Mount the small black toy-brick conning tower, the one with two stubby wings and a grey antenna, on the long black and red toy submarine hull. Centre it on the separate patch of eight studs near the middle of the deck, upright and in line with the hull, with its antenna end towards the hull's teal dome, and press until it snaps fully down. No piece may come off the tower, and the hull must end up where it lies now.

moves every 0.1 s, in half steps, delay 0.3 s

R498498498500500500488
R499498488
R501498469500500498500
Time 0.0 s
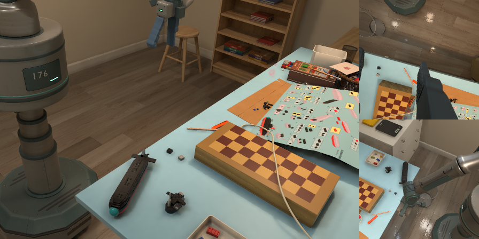C534 R499605526500600500562500578090e423483532

R506500443
R509500420499500496500
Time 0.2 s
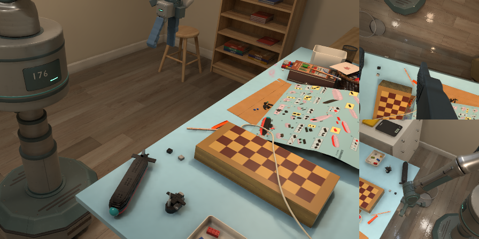C534 R499605526500600500562500578086e423483532

R512502407501500494500
R513500403501500494500
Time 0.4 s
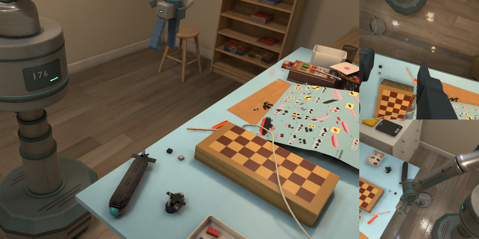C534 R500605522501600499562500578078e423483531

R510500401499500494500
R512500401496500493500
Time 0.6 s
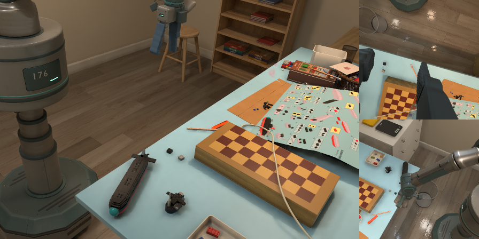C534 R501605512502600500562499578078e424484527

R512502401496500491500
R512502401498502490500
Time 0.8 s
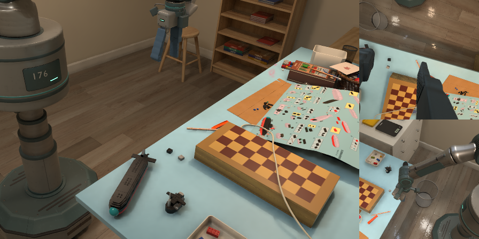C534 R503606501504600500562497578078e424486522

R512502401498502492500
R512500401498500492500
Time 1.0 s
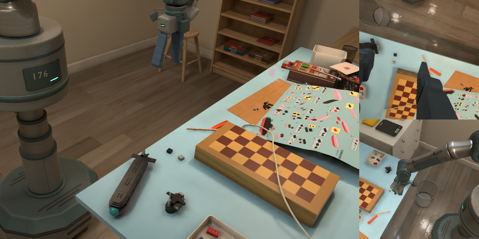C534 R504606490507600499562496578078e425487517

R513502403498500492500
R512502401498500490500
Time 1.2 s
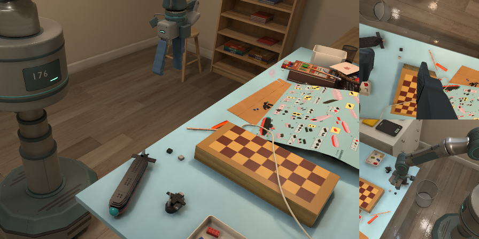C534 R506607479510599499562494578078e426489512

R512504401498500490500
R512504401498500492500
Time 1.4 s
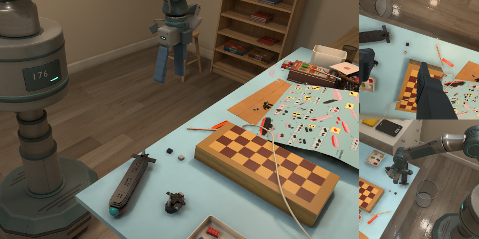C534 R507607471512599499562494578078e426492506

R513506403498500492500
R513506403496502493500
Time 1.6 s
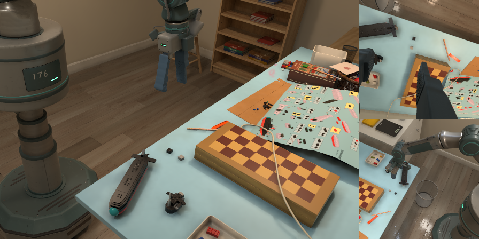C534 R509608458516599499562491578078e427495501

R513508403497502495500
R513508403499500494500
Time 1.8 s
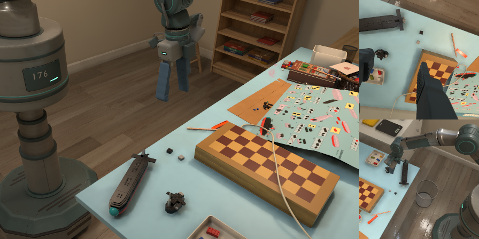C534 R511609447518598499561490578078e428500495

R513512405499500494500
R512512409
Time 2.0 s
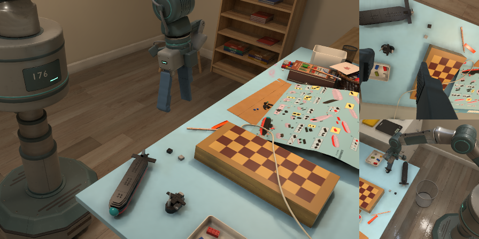C534 R512610436520598498562489578078e429505489

R510510426
R506506445
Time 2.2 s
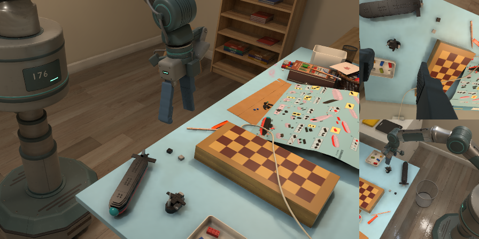C534 R514611425522598498561488578078e430512483

R501502469
hold
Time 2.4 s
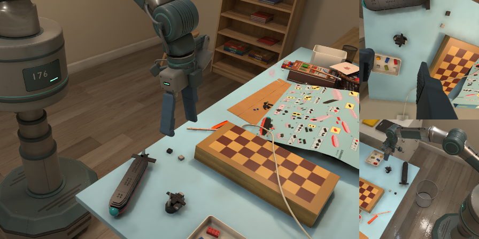C534 R516613415522597498561488578078e431520478

hold
hold
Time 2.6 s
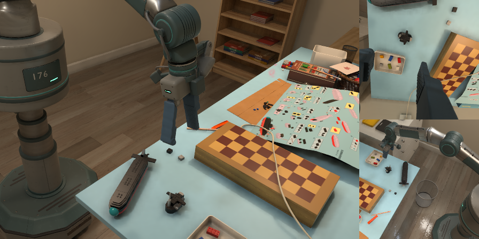C534 R516613410522597498561488578078e432528474

R498498502
hold
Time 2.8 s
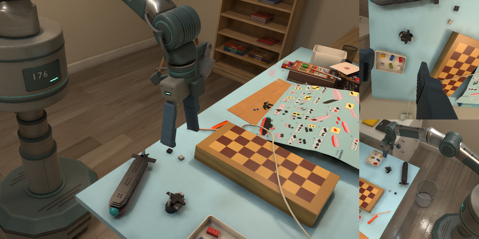C534 R516614409523597497561488578078e432529473

R498506502e503522497
R498518502e503534497
R497530503e503546497
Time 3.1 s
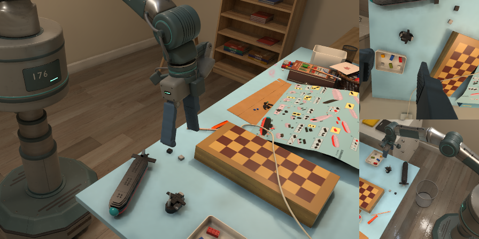C534 R516614409523597497561488578078e432529473

R497540503e503554497
R497550503e503560497
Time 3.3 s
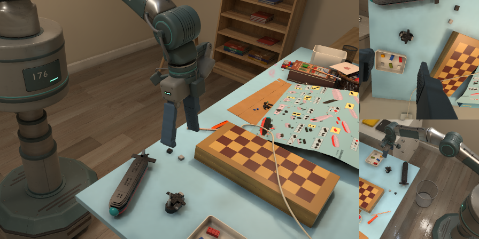C534 R516614409523597497561488578078e432530473

R498548502e503560497
R498540502e503556497
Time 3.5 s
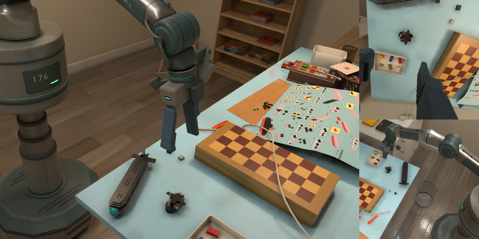C534 R516618409523597497561488578078e432533473

R498536502e503552497
R497534503e503550497
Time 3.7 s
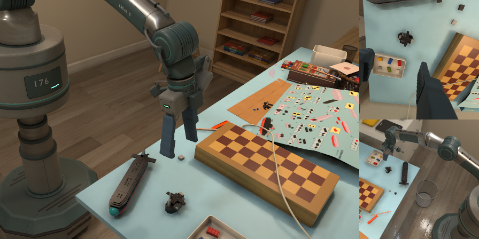C534 R516624409523597497561488578078e432538473

R497536503e503552497
R498536502e503554497
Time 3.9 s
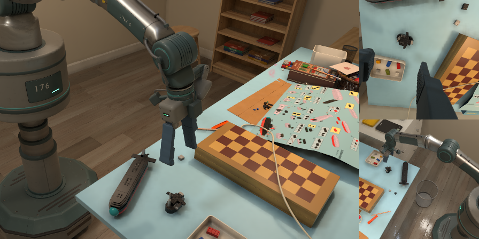C534 R516629409523597497561488578078e432543473

R498536502e503554497
R498536502e503552497
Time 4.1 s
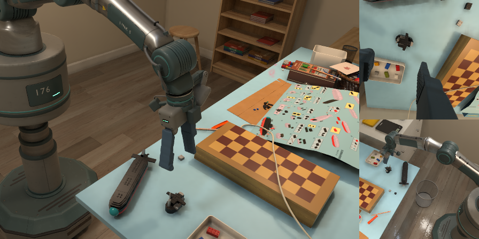C534 R516632409523597497561488578078e432547473

R497534503e503550497
R498536500e503552497
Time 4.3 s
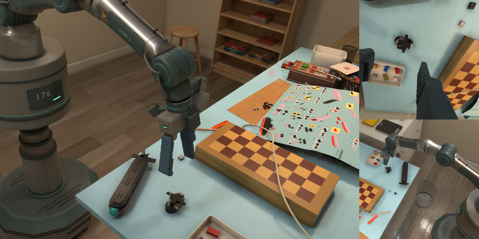C534 R516637409523597497561488578078e432552473

R498532500e503550497
R498530502e502546498
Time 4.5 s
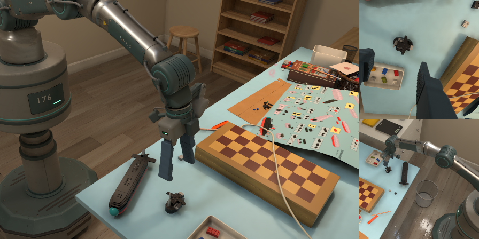C534 R516642409523597497561488578078e432556473

R497526503e502544498
R497518503e502542500
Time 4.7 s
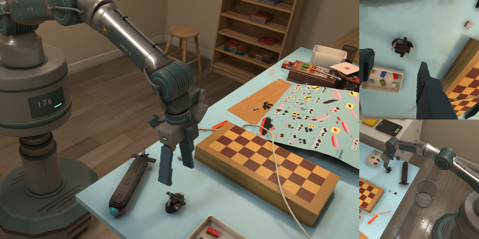C534 R516645409523597497561488578078e432560473

hold
R498498502
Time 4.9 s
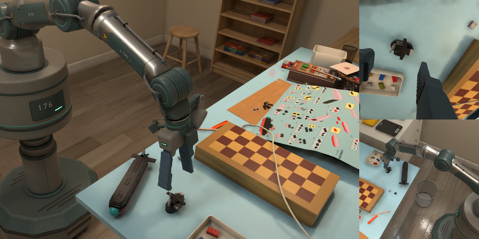C534 R516649409523597497561488578078e432564473

hold
hold
